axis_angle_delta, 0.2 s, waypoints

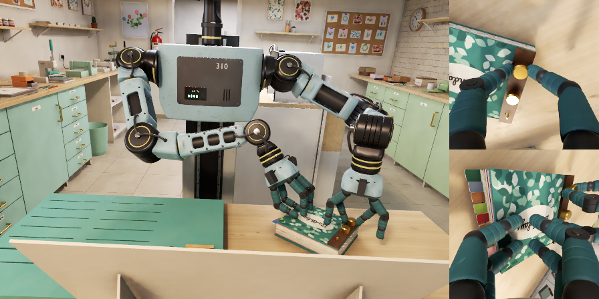R 394 248 54, 39 51 -77, 47 61 64, 7, tips 19 -9 129, 19 14 131, -19 14 131, -19 -9 129. L 448 358 57, 0 0 -100, 43 90 0, 13, tips 18 10 132, 19 -19 134, -19 -56 131, -19 56 131. Base. Camera 1062 39 441, -94 2 -33, 0 100 4

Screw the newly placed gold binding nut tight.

right position: 0.1 0.0 -0.3; rotation: 0.52 -0.80 -0.31 0.5; gripper: 1.2; thumb: 0.0 -0.6 0.2; index: 0.0 -0.1 0.0; middle: 0.0 0.0 0.0; ring: 0.0 -0.4 0.2
left position: -0.2 -0.6 0.0; rotation: 0.01 0.00 -1.00 14.8; gripper: 0.0; thumb: 0.0 -1.5 -0.8; index: 0.0 1.0 -0.2; middle: 0.0 0.0 0.0; ring: 0.0 0.1 0.0
base: 0.0 0.0 0.0
